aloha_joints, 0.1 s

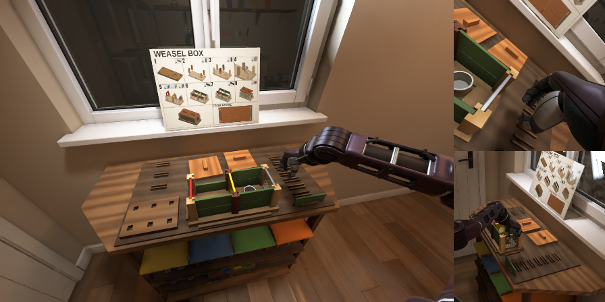R joints 115 78 -111 121 69 -64 51, 467 -300 141, 0 2 -100, 100 -5 0, 22, tips 12 22 105, 20 56 105, 6 57 105, -9 34 55, -18 33 50. Torso joints 573. Base. Head -12 36. Camera 136 -22 510, 79 -17 -59, -21 -98 0
[2.013, 1.366, -1.940, 2.105, 1.202, -1.125, 0.885, 0.28, 0.012, 0.022, 0.105, 0.020, 0.056, 0.105, 0.006, 0.057, 0.105, -0.009, 0.034, 0.055, -0.018, 0.033, 0.050, 0.573, 0.000, 0.000, 0.000, -0.214, 0.630]

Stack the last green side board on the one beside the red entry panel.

[2.009, 1.530, -1.926, 2.092, 1.244, -1.102, 0.676, 0.27, 0.013, 0.022, 0.105, 0.020, 0.057, 0.106, 0.006, 0.057, 0.105, -0.009, 0.034, 0.055, -0.018, 0.033, 0.050, 0.573, 0.000, 0.000, 0.000, -0.214, 0.630]
